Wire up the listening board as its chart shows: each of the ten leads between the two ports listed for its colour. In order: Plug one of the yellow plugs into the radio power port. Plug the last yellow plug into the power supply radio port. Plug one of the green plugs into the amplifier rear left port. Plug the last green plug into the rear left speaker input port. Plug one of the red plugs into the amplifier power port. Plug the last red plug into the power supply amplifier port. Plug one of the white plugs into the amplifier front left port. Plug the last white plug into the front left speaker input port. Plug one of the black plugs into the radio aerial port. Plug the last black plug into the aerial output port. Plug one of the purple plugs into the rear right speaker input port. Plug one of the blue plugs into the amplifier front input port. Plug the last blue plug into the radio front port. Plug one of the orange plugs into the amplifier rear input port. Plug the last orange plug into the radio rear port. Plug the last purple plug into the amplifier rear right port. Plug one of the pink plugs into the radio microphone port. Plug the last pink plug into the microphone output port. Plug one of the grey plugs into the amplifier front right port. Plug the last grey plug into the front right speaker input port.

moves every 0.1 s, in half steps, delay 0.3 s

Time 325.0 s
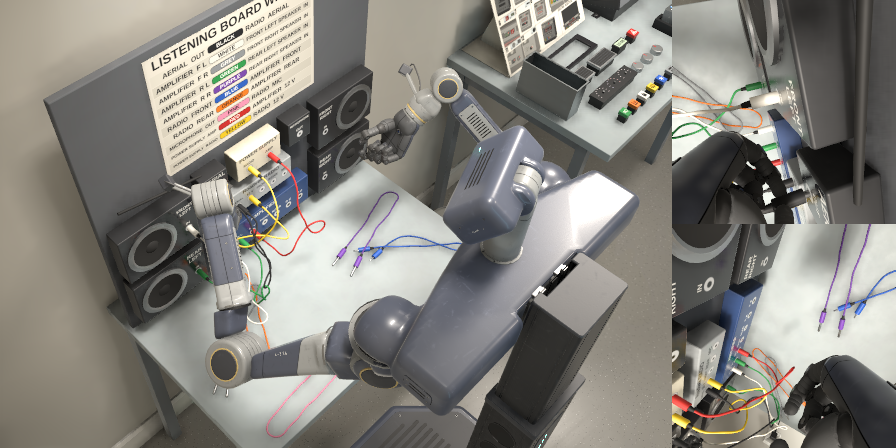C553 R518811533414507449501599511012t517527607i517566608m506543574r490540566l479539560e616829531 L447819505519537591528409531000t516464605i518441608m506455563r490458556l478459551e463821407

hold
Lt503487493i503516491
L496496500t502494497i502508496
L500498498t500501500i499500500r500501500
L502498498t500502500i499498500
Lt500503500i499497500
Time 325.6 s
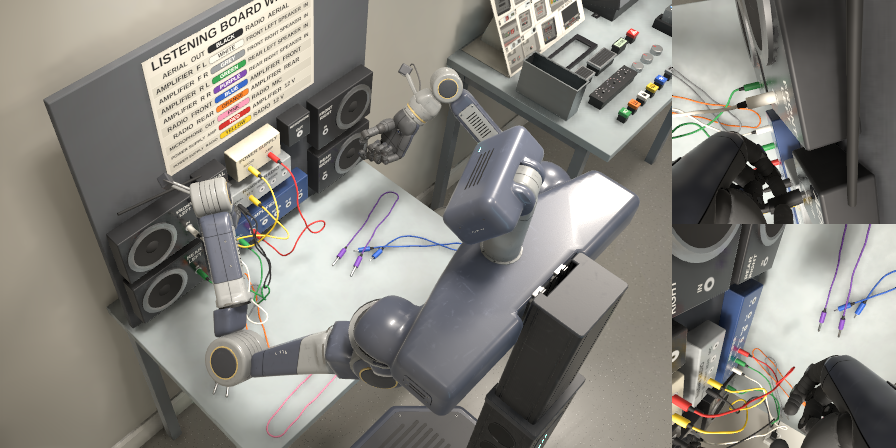C553 R518811533414507449501599511012t517527607i517566608m506543574r490540566l479539560e616829531 L446819505519537591528409531000t516463605i518441608m506455562r490457556l478458551e462820408

hold
hold
L505500493t500501500m500501503r500501502l500501502
L507500491t501501501m500501506r500500504l500501504
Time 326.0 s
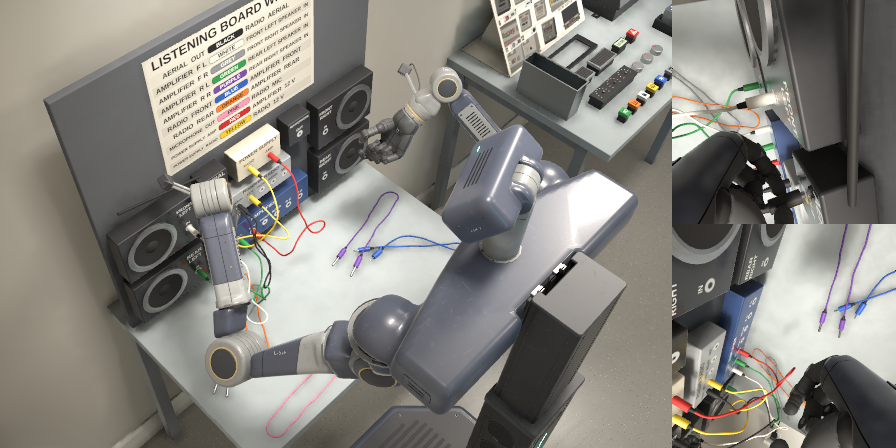C553 R518811534414507449501599511012t517527607i517566608m506543574r490540566l479539560e616829531 L446819505518536591528409530003t516465605i518439608m506455562r490458556l478458551e463821407

L507502493r500500504l500501503
L505502493t501501501m500500506r500500502l500500503
Lt500501500m500500505r500500502l500500503
Lt500501500m500500502r500500502l500500502
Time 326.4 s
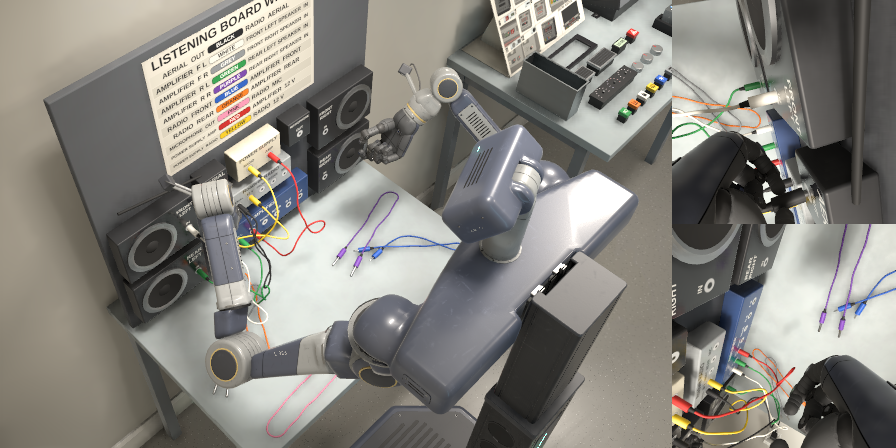C553 R518811534414507450501599511012t517527607i517566608m506543574r490540566l479539560e616829531 L447819505518536591529409530005t517467605i518438608m506456566r490459558l478459553e463821407

L504498498m500500502l501500502
Lm500500502r500500502
Lt500496500i501505499m500500503r500501504l501501503
Li501506499
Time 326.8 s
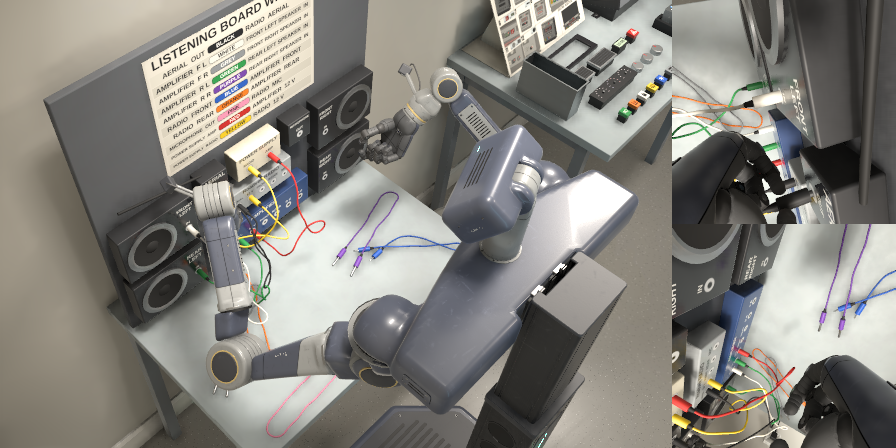C553 R518811534414507449501599511012t517527607i517566608m506543574r490540566l479539560e616829531 L447820504518536591529409530006t517468606i518438608m506457572r490458562l478460556e463822406

Lr500501502
Lt500500499
Lt501493496i501508495m500500497r500500498l500500498
Lt502486492i503514491r500500497
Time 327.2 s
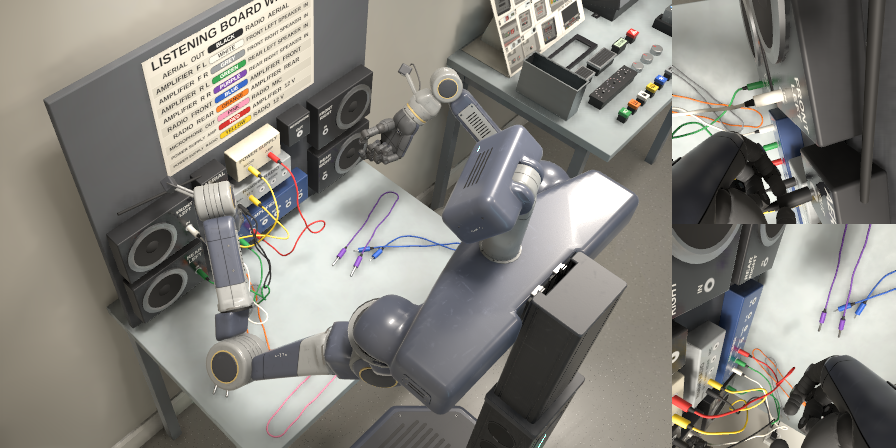C553 R518811534414507449501599511012t517527607i517566608m506543574r490540566l479539560e616829531 L448820504518536591529409530002t517465606i518441608m507457574r490460566l479461560e463822406

Lt502485491i503515490m500500497r500500497l501500497
Lt502484491i503516490m500500497r500500497
Lt502488494i503513493m500500497r500500497l501499498
Lt501487493i502514492m500500497r500500497l500500498
Lt502488494i503513493m500500497r500500497l500500498
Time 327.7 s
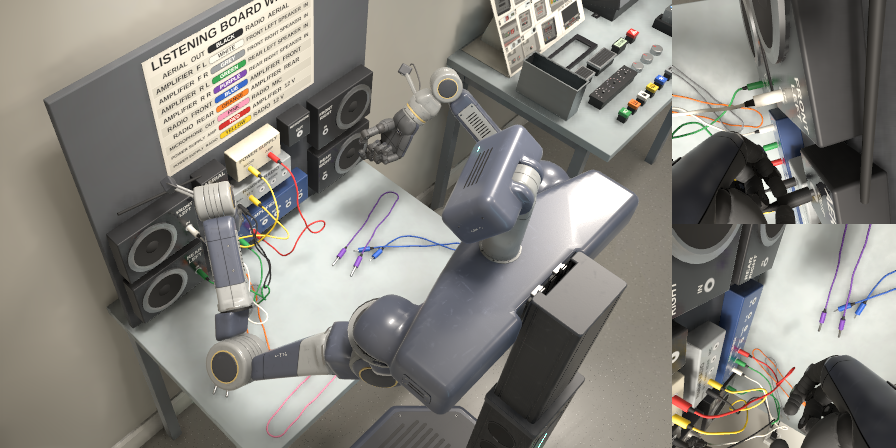C553 R518811534414507449501599511012t517527607i517566608m506543574r490540566l479539560e616829531 L448820504518536591529409530000t518464605i519442608m507457571r490460563l479461557e463822406

L500498500t501493496i502508495m500500497l500500498
L498498502t501494497i502508496m500500497r500499497l500499498
L495498505t501493496i502509495m500500497l500499498
L495494505t501491495i502510494m500499498l500499498
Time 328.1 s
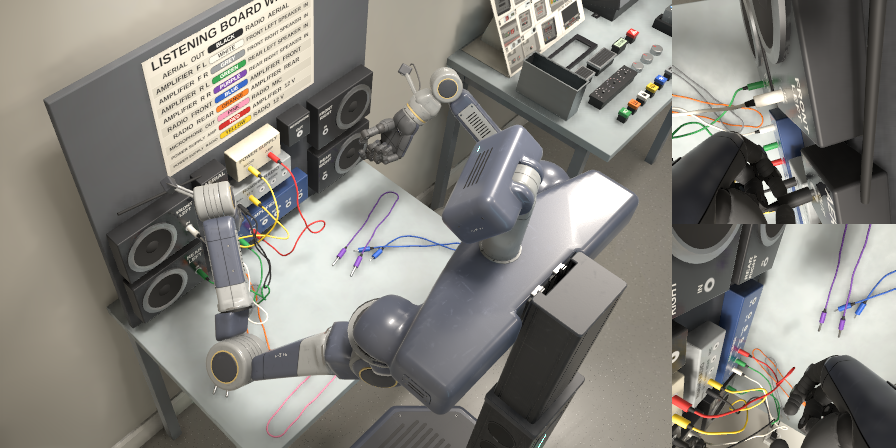C553 R518811534414507449501599511012t517527607i517566608m506543574r490540566l479539560e616829531 L448820504518536591529409530000t518464606i518442608m507456567r490460560l479460555e463822406

L493492505t502489494i502512493m500499498r499499499
L490490503t502487494i502514492m500499499l500499499
L490490503t503486493i502516490r500498499
L490492503t504485492i502518488
